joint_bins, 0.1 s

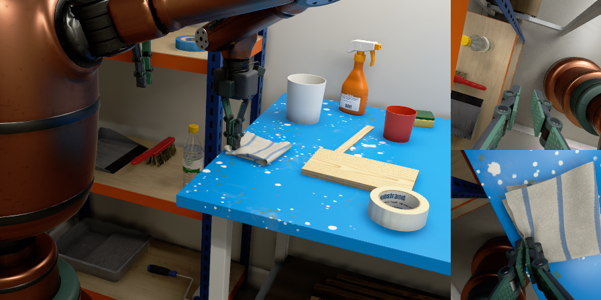R joints 105 97 -120 143 82 -63 71, 400 -372 24, 0 -3 -100, -15 -99 3, 2. L joints 123 32 -94 118 108 -62 16, 438 -97 136, 6 -4 -100, -100 -3 -5, 20. Torso joints 354. Camera -709 -777 522, 85 33 -41, 38 -92 5

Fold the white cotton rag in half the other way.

131 131 129 128 132 125 125 0 128 128 128 128 128 128 128 37 128
